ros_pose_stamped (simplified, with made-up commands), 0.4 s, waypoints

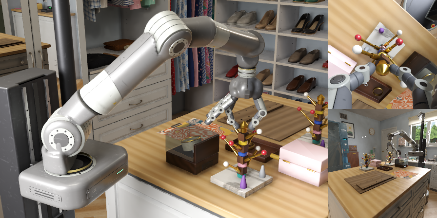R 398 527 232, -1 0 -100, -95 -31 1, 29, tips 0 -27 176, 30 124 157, 0 25 179, -30 125 157. Base. Camera 870 -889 823, -46 82 -34, 88 48 -2
pose: {position: {x: 0.3976, y: 0.5269, z: 0.2318}, orientation: {x: 0.810, y: -0.587, z: -0.003, w: 0.001}}
gripper: {position: 0.0290}
thumb: {thumb_x: 0.0000, thumb_y: -0.0272, thumb_z: 0.1762}
index: {index_x: 0.0303, index_y: 0.1243, index_z: 0.1572}
middle: {middle_x: 0.0000, middle_y: 0.0251, middle_z: 0.1786}
ring: {ring_x: -0.0303, ring_y: 0.1249, ring_z: 0.1567}
base: {forward: 0.0000, left: 0.0000, turn_left: 0.000}

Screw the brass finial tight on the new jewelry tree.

pose: {position: {x: 0.3977, y: 0.5268, z: 0.2317}, orientation: {x: 0.810, y: -0.587, z: -0.003, w: 0.001}}
gripper: {position: 0.0102}
thumb: {thumb_x: 0.0000, thumb_y: -0.0169, thumb_z: 0.1726}
index: {index_x: 0.0303, index_y: 0.1173, index_z: 0.1632}
middle: {middle_x: 0.0000, middle_y: 0.0076, middle_z: 0.1725}
ring: {ring_x: -0.0303, ring_y: 0.1179, ring_z: 0.1627}
